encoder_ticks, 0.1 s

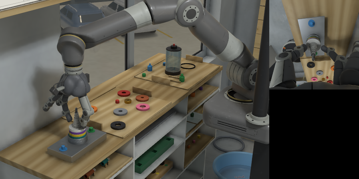R joints -59 41 -9 68 -19 85 33, 455 540 111, 1 -1 -100, 99 -11 1, 46, tips 0 -36 176, 30 124 157, 0 34 178, -30 125 157. Torso joints 664. Base. Camera -487 1555 812, 52 -76 -39, -82 -57 1
1375,2516,1947,2819,1831,3012,2419,46,0,-36,176,30,124,157,0,34,178,-30,125,157,664,0,0,2048

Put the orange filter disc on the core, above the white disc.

1378,2504,1946,2838,1834,3004,2422,46,0,-36,176,30,124,158,0,34,178,-30,124,157,664,0,0,2048
